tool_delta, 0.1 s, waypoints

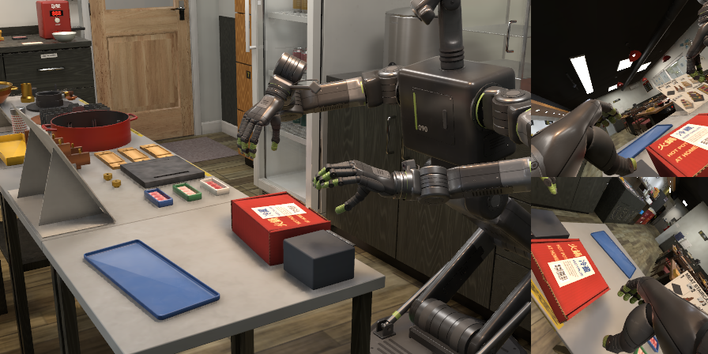R -12 490 1718, -7 100 5, -67 -1 -74, 73, tips 15 3 124, 21 91 126, 4 91 125, -13 91 121, -27 90 109. L 135 510 1425, -82 57 9, 58 81 13, 73, tips 15 -2 124, 21 -91 126, 4 -91 125, -13 -91 121, -27 -93 108. Base. Camera 1443, 0 31 95, 100 1 0

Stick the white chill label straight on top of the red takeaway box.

R493497499501500498500t500500500i500500500m500500500r500500500l500500500 L500500500500500500499t500500500i500500500m500500500r500500500l500500500 B500500500
